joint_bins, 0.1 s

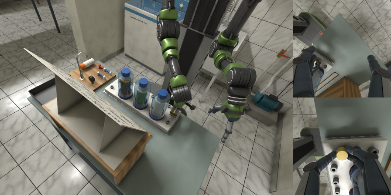R joints -49 29 45 27 -103 43, 362 178 61, 0 0 -100, 100 8 0, 19, tips 0 -20 145, 12 16 146, -12 16 147. L joints 24 -13 123 -10 -71 -164, 400 383 207, 0 0 -100, 77 64 0, 126, tips 0 75 145, 12 -73 147, -12 -73 147. Torso joints 783. Base. Camera 907 275 750, -57 -32 -76, -60 79 12

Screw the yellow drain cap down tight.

128 129 126 127 128 128 10 128 122 130 128 131 129 128 134 130 128 128 128 128 128 128 255 128 128 128 128 128 128 128 128 128 128 128 128 128
